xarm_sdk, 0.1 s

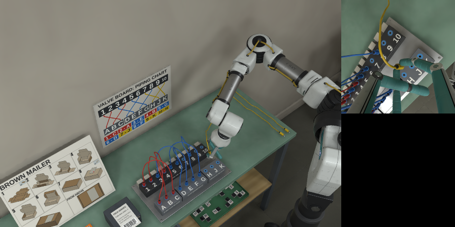R 469 -113 136, 29 -15 -95, -84 43 -33, 38, tips 0 54 154, 11 3 200, -11 2 200. Base. Camera 272 938 1565, 23 -63 -74, -95 -32 -2
arm.set_servo_cartesian([469.0, -112.7, 135.5, -160.9, -0.2, -117.2])
arm.set_gripper_position(184)
arm.move_thumb(0.0, 53.8, 154.4)
arm.move_index(11.0, 3.1, 200.4)
arm.move_middle(-10.6, 2.1, 199.8)
base.move(0.0, 0.0, 0.0)

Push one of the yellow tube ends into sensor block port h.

arm.set_servo_cartesian([454.7, -62.4, 128.6, -152.2, 0.2, -117.2])
arm.set_gripper_position(112)
arm.move_thumb(0.0, 53.3, 154.3)
arm.move_index(3.3, 1.9, 198.1)
arm.move_middle(-3.0, 1.3, 197.7)
base.move(0.1, -0.1, 0.0)
